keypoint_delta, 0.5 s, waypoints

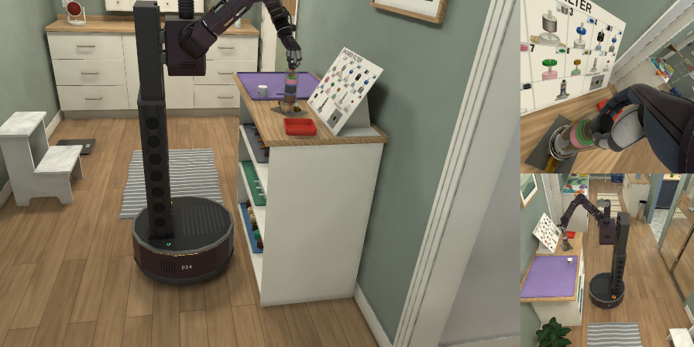R 158 390 1763, 0 100 0, 58 0 -82, 29, tips 12 19 104, 20 60 105, 5 61 105, -8 34 55, -18 33 50. Base. Camera 1463, 2 46 89, 100 -5 0

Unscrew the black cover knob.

R499500501500501471497501527t508549468i496472488m499472486r500500496l500500496 B500500500
